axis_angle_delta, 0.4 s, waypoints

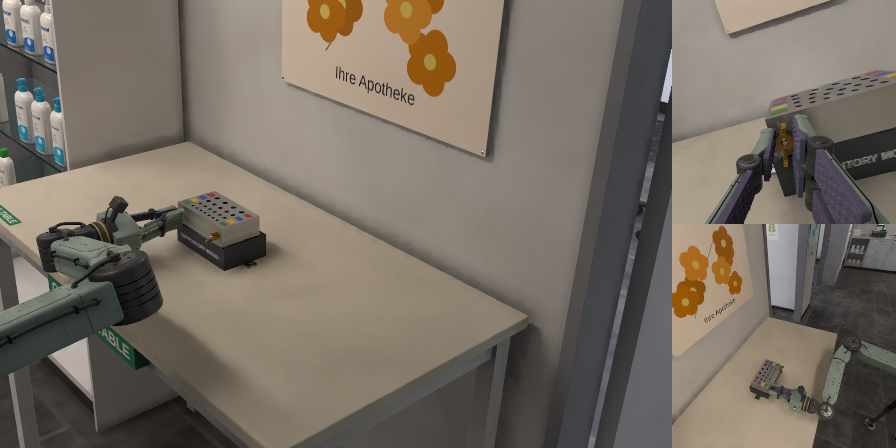R 878 304 73, 100 -1 0, -1 -96 -29, 15. Base. Camera 35 -1070 837, 62 65 -44, 74 -68 4

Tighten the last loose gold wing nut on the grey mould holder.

position: 0.1 -0.1 0.0; rotation: 1.00 0.00 0.00 7.3; gripper: 4.6
base: 0.0 0.0 0.0
